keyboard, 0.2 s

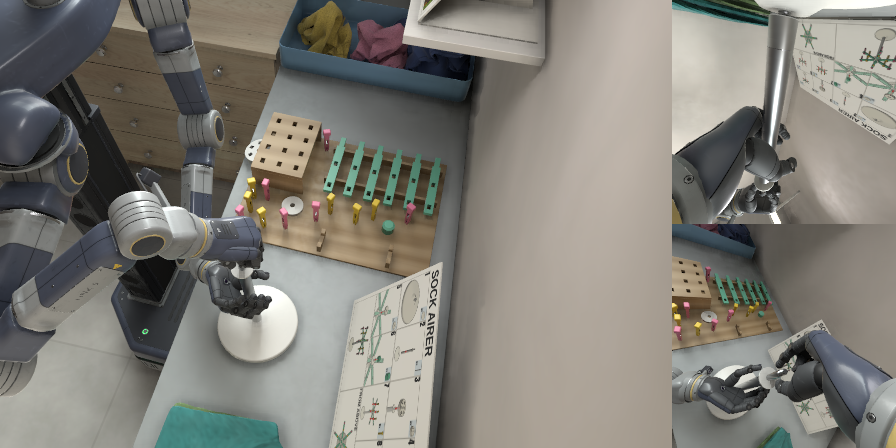R -140 778 398, -1 100 0, 90 1 44, 7, tips 9 30 125, 22 60 126, 7 44 74, -10 41 65, -22 40 59. L -112 913 398, 75 -66 -6, -6 -15 99, 29, tips 15 -25 124, 21 -69 125, 4 -69 125, -13 -69 122, -27 -72 109. Base. Camera 1893, 3 86 51, 100 -3 0

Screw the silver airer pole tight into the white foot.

R> x7 thumb 0 4 0 index 1 -3 0
